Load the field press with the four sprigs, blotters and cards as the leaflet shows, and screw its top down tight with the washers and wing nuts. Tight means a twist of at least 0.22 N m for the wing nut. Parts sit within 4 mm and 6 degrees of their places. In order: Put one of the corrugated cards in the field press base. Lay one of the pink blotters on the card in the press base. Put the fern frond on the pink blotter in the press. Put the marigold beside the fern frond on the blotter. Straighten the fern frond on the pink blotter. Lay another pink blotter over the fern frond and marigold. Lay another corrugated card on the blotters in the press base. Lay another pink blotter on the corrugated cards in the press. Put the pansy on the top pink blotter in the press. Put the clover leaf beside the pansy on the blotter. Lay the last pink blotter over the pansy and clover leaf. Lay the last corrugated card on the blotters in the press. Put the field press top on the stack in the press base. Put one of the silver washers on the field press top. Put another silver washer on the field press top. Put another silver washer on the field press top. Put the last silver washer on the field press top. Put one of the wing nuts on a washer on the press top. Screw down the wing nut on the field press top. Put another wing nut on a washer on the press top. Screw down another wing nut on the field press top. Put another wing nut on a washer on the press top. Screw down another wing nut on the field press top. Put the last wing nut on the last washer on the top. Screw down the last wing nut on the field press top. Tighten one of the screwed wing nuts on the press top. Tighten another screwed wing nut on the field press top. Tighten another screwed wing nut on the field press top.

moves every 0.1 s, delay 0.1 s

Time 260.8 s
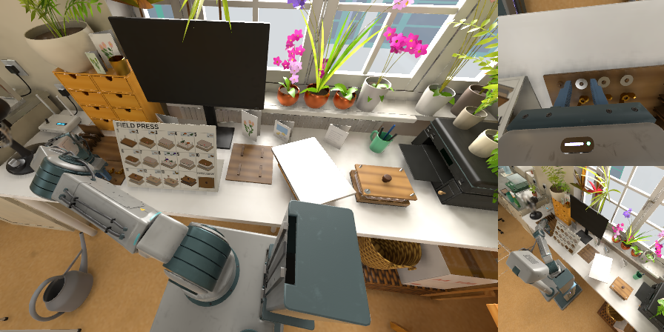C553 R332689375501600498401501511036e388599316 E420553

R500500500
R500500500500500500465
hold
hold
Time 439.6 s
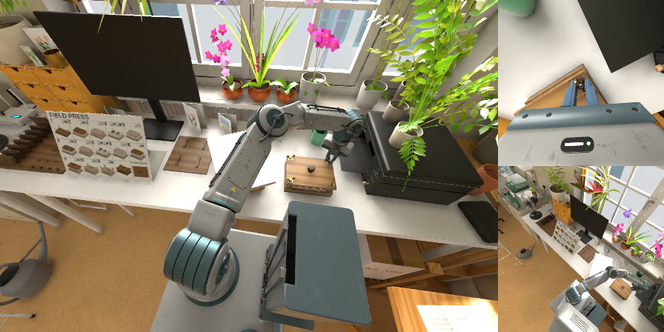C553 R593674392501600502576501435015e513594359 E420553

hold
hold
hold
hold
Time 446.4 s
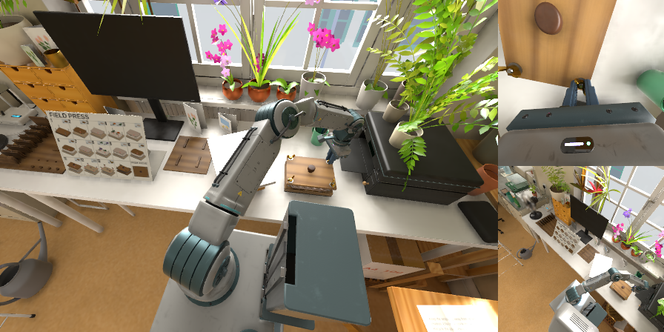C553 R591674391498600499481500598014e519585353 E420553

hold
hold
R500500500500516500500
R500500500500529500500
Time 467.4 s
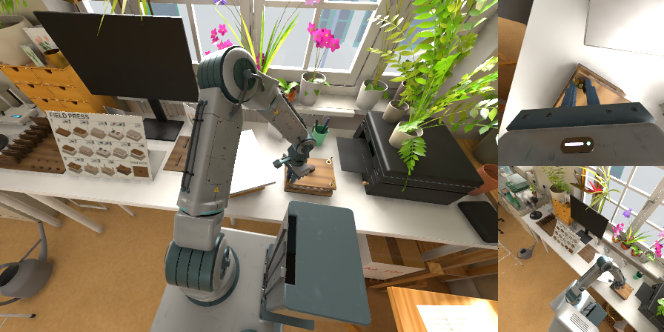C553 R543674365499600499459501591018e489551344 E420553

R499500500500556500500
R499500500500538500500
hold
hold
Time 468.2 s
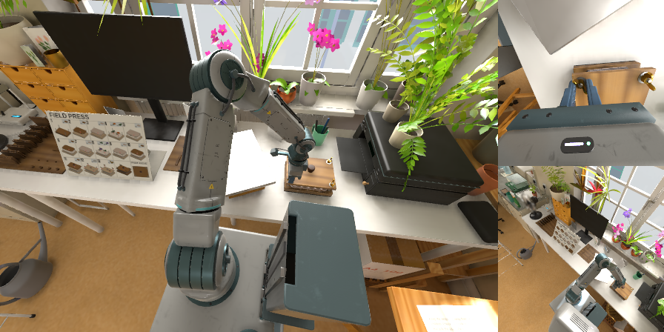C553 R543674366498600500506501600036e484554348 E420553

hold
hold
hold
hold
R501484500
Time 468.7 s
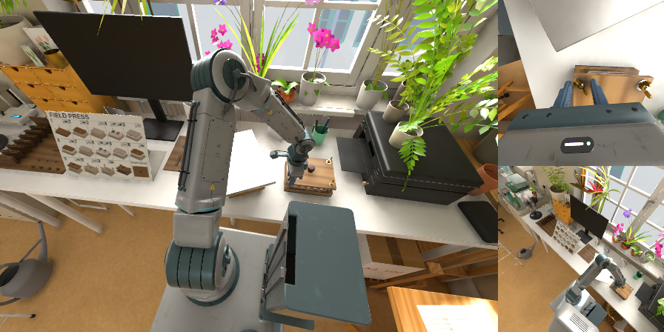C553 R543674366498600499501501600036e485553348 E420553

R505471502500498500503
R523470513500490500500
R543481525500483501495
R557492532500478501500
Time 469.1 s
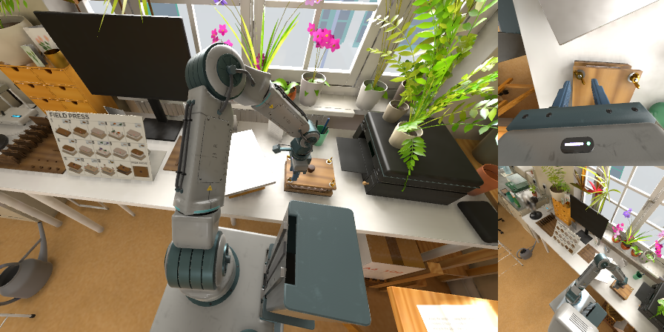C553 R547665368499600500496500600039e485550346 E420553

R560498532500476500500
R561501531500475499500
R561503531500476500500
R558506530501477500500
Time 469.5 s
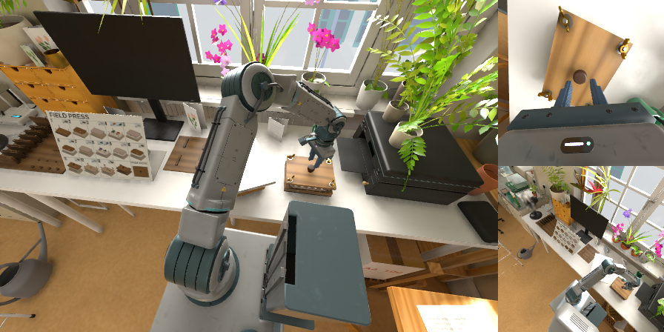C553 R571663381498600498464501593034e502562350 E420553

R550509527501480500500
R530516517501488500500
R511521506
R500515501501499499500
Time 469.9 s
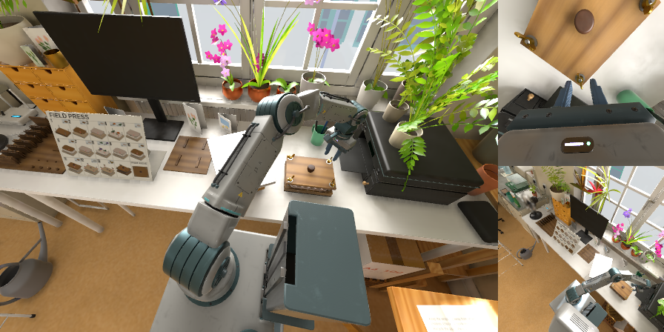C553 R590667390498600498440501580034e520579350 E420553

hold
hold
R500500500
hold
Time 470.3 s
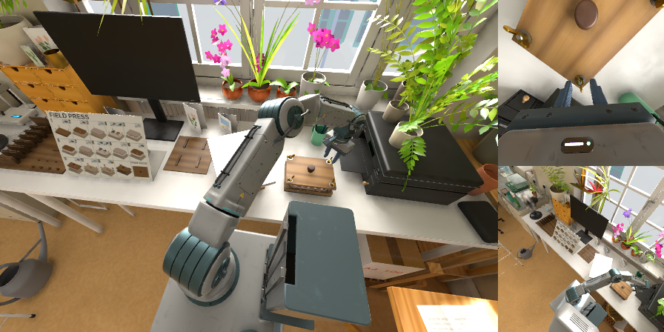C553 R590670391499600498440501580034e520581351 E420553

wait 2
R501507498e500506503
R502513497
R501511498
hold
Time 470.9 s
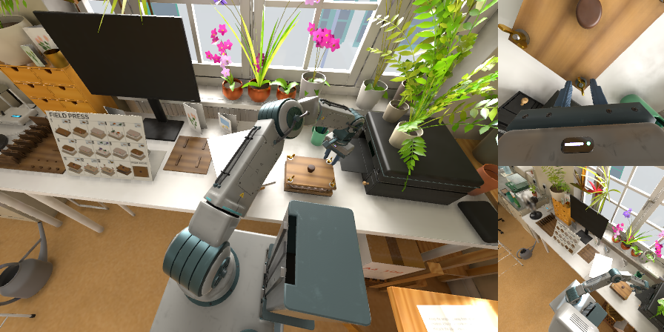C553 R591674390499600498440501580034e520582351 E420553

hold
R500500500500500500466
hold
hold
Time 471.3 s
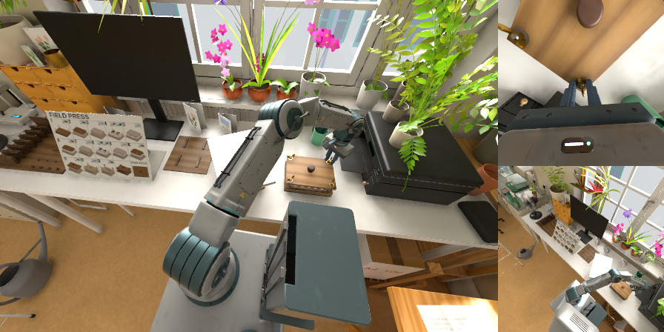C553 R591674390499600499440500580015e521583351 E420553

hold
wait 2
R500500499500517500500
R500499499500535500500
R500499499500543500500
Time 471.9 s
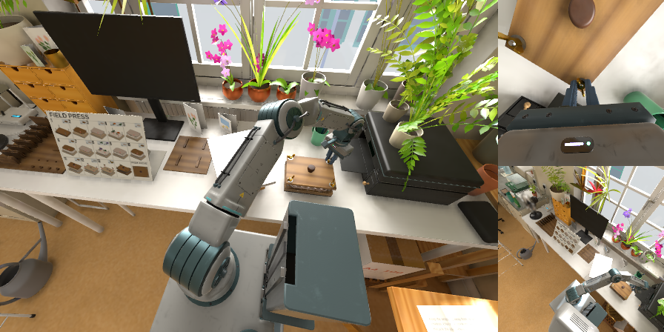C553 R591674390498600499453500588015e521583352 E420553

R501499499500543500500
R500499499500544500500
R500499499499544500500
R500499499499530500500
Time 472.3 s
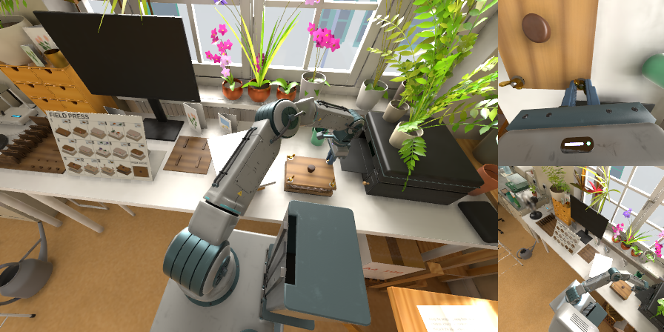C553 R591674391498600500509500600017e519585353 E420553

hold
hold
hold
R501499499500498499500
R500499498500493499518
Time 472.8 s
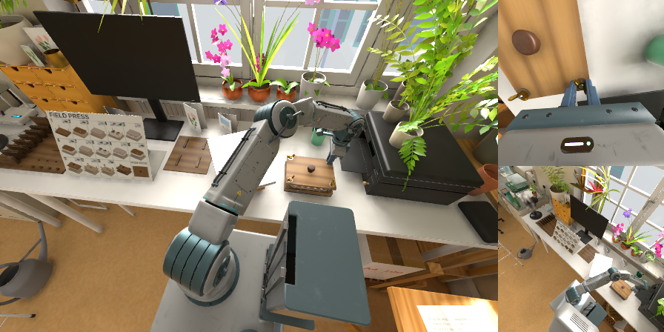C553 R591674391498600500524501597018e518586354 E420553

R500499498500493500500
hold
R499500502
hold
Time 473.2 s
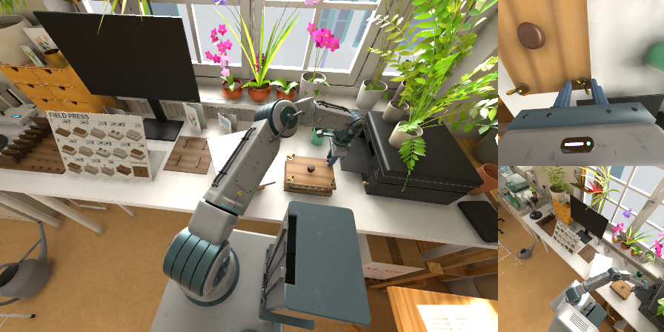C553 R591674390498600500517501599036e518585354 E420553

hold
hold
R499488499
R497476497500498500540
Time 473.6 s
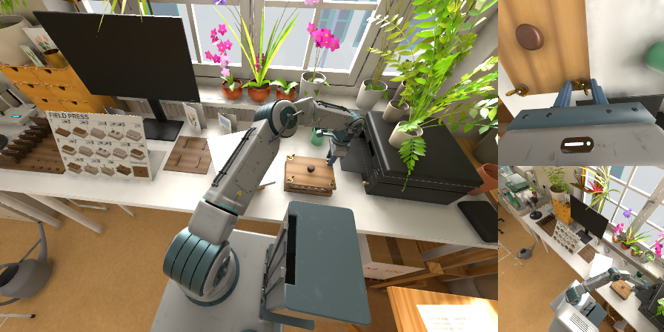C553 R591674391498600500517501599036e518585354 E420553

R487463491500491500540
R475459484500485500540e472457494
R466458478500480500511e464450490
R463461474500477500500
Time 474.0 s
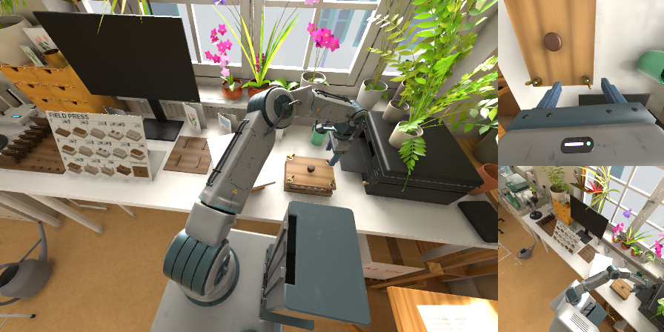C553 R585661387498600500506500600078e511573352 E420553

R464464473500477500500
R466467475499478500500
R472475480499483500500
R481483486499488501500
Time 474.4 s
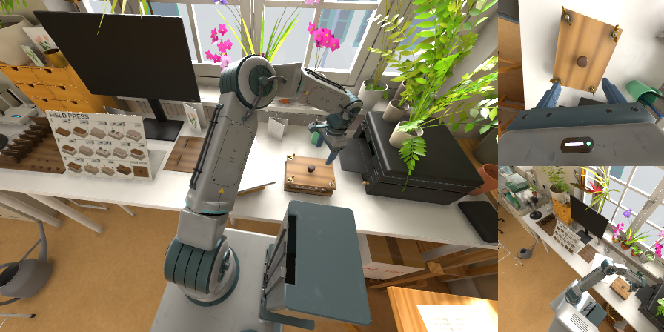C553 R571646377499600500474500597080e498553344 E420553

R491492492499494501500
R497497497
hold
hold
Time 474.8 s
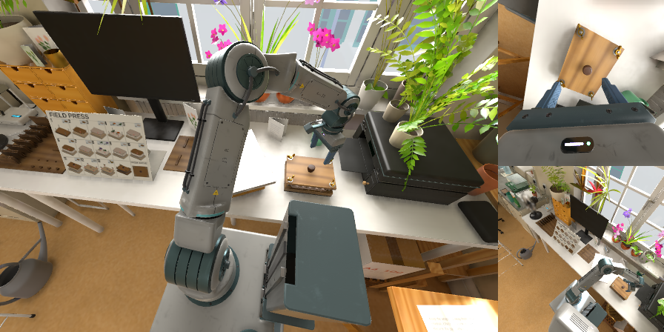C553 R566641372498600499464501593080e494547340 E420553

R500500500
hold
hold
hold
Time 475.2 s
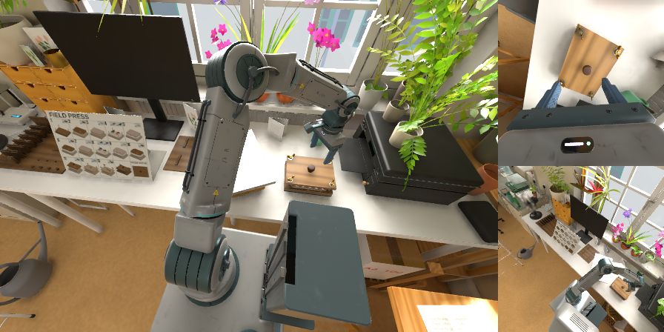C553 R566641373498600499464501593080e494547340 E420553

hold
hold
hold
hold
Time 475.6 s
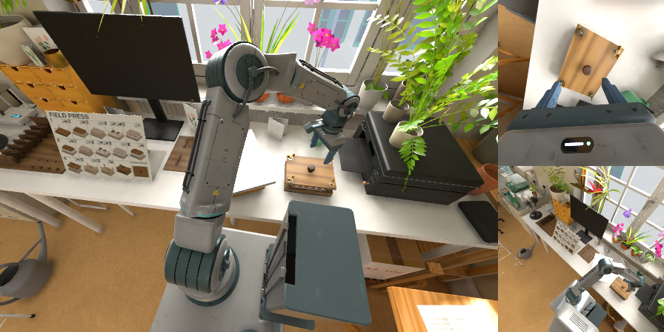C553 R566641373498600499464501593080e494547340 E420553

done
